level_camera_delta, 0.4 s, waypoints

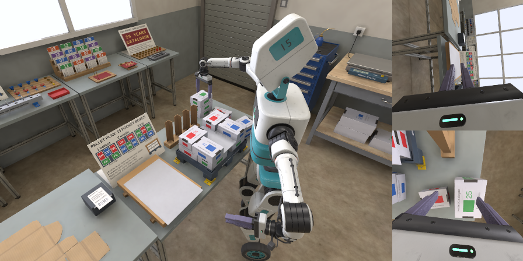R 59 909 1556, 1 100 -1, -67 1 75, 121. L 147 967 535, -93 18 33, -17 -98 6, 19. Base. Camera 1122, 0 64 77, 100 0 0

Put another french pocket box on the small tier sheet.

R489506547501488501503 L500500500 B500500500
